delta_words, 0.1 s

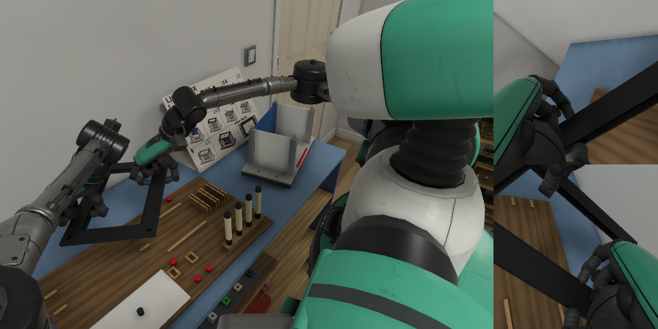R -217 456 521, 3 100 1, -99 3 -11, 18, tips 16 24 107, 17 68 108, 7 45 63, -10 43 56, -22 42 51. L -346 450 407, 0 100 2, 99 0 12, 18, tips 17 -24 107, 18 -69 108, 6 -45 63, -10 -43 56, -22 -42 50. Base. Camera 1554, 0 60 80, 100 1 0

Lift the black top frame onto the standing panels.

R up 1 near 1 tipaway 0 close 15t500506497i501492497m500500500r500500500l500500500 L right 1 tipaway 0 close 15t500493497i501509497m500500500r500500500l500500500 B500498497
